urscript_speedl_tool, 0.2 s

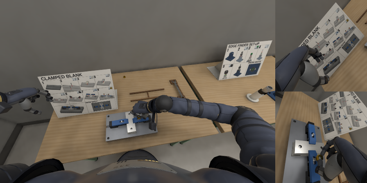R 8 565 231, 0 100 -1, -94 0 35, 5, tips 18 32 106, 19 60 108, 6 45 65, -10 41 58, -22 41 53. L -434 408 221, 0 100 0, -16 0 -99, 49, tips 15 -15 124, 24 -78 125, 6 -79 125, -10 -40 66, -21 -39 60. Base. Camera 680, 0 80 59, 100 0 0

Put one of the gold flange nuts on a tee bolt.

speedl(in_tool([0.003, 0.006, 0.020, 0.02, 0.03, 0.00]), a=5) # right
rq_move(255) # right
set_thumb([0.000, 0.000, 0.000]) # right
set_index([0.000, 0.000, 0.000]) # right
set_middle([0.000, 0.000, 0.000]) # right
set_ring([0.000, 0.000, 0.000]) # right
set_little([0.000, 0.000, 0.000]) # right
speedl(in_tool([0.000, 0.000, 0.000, 0.00, 0.00, 0.00]), a=5) # left
rq_move(125) # left
set_thumb([0.000, 0.000, 0.000]) # left
set_index([0.000, 0.000, 0.000]) # left
set_middle([0.000, 0.000, 0.000]) # left
set_ring([0.000, 0.000, 0.000]) # left
set_little([0.000, 0.000, 0.000]) # left
set_base([0.000, 0.000, 0.00])
